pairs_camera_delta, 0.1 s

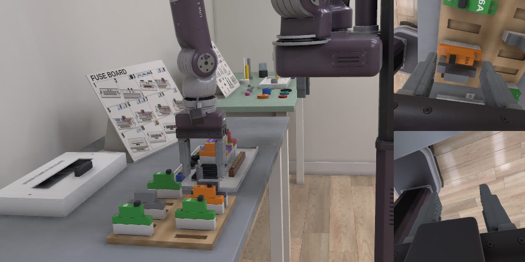R 372 -134 1790, 6 97 22, 40 -23 89, 58. L 14 80 1061, 6 97 23, -97 0 26, 62. Base. Camera 427, -6 -97 -22

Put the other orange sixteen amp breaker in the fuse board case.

R: position x=+0 y=+0 z=+0 | L: position x=+1 y=+28 z=+2 rotation rx=-0.4 ry=+0.0 rz=+0.0 | base forward=+0 left=+0 turn_left=+0.0
